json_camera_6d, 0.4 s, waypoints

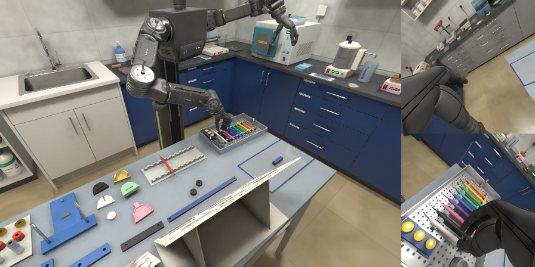R 101 -25 984, -9 84 54, 83 -24 51, 13, tips 13 26 104, 20 52 105, 5 53 105, -8 33 55, -18 33 50. L 394 -437 933, 0 80 60, -80 -36 48, 81, tips 13 10 103, 18 -89 104, 3 -90 105, -11 -90 102, -24 -88 86. Base. Camera 647, 0 -80 -60
{"right": {"position": [0.101, -0.025, 0.984], "rotation": [-0.556, -0.489, 0.672, 0.826, -0.236, 0.512], "gripper": 0.013, "thumb": [0.013, 0.026, 0.104], "index": [0.020, 0.052, 0.105], "middle": [0.005, 0.053, 0.105], "ring": [-0.008, 0.033, 0.055], "little": [-0.018, 0.033, 0.050]}, "left": {"position": [0.394, -0.437, 0.933], "rotation": [-0.598, 0.480, -0.642, -0.801, -0.357, 0.480], "gripper": 0.081, "thumb": [0.013, 0.010, 0.103], "index": [0.018, -0.089, 0.104], "middle": [0.003, -0.090, 0.105], "ring": [-0.011, -0.090, 0.102], "little": [-0.024, -0.088, 0.086]}, "base": [0.000, 0.000, 0.000]}

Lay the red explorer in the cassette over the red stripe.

{"right": {"position": [-0.039, 0.033, 0.908], "rotation": [-0.570, -0.489, 0.661, 0.816, -0.244, 0.523], "gripper": 0.013, "thumb": [0.013, 0.027, 0.105], "index": [0.020, 0.052, 0.105], "middle": [0.005, 0.052, 0.105], "ring": [-0.008, 0.033, 0.055], "little": [-0.018, 0.033, 0.050]}, "left": {"position": [0.393, -0.437, 0.932], "rotation": [-0.598, 0.480, -0.642, -0.801, -0.357, 0.480], "gripper": 0.081, "thumb": [0.013, 0.010, 0.103], "index": [0.018, -0.089, 0.104], "middle": [0.003, -0.090, 0.105], "ring": [-0.011, -0.090, 0.102], "little": [-0.024, -0.088, 0.086]}, "base": [0.000, 0.000, 0.000]}
